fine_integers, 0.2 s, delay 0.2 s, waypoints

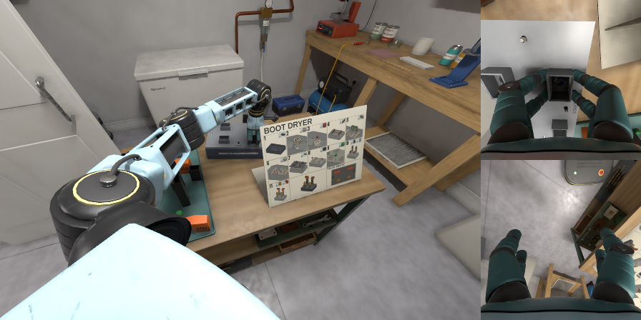R 382 -260 314, 0 0 -100, 0 100 0, 112, tips 19 -66 131, 19 66 131, -19 66 131, -19 -66 131. L 582 403 93, 0 4 -100, -74 -67 -2, 28, tips 19 21 129, 19 -23 130, -19 -23 130, -19 21 130. Base. Head 42 48. Camera 113 54 605, 49 45 -75, 67 -74 0
38197,-25993,31357,-18,-31403,-20,11170,1858,-6584,13116,1857,6569,13122,-1857,6569,13122,-1857,-6569,13122,58199,40299,9277,-28433,12559,262,2767,1865,2105,12926,1857,-2282,13016,-1857,-2307,13010,-1857,2098,12994,0,0,0,7343,8388

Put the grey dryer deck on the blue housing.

38137,-26028,31431,-19,-31415,-30,11170,1858,-6583,13117,1857,6567,13123,-1857,6566,13123,-1857,-6567,13123,58199,40299,8877,-28414,12557,280,1308,1863,-299,11923,1857,1884,10616,-1857,1689,10614,-1857,-1792,10603,-46,21,2,7337,8388
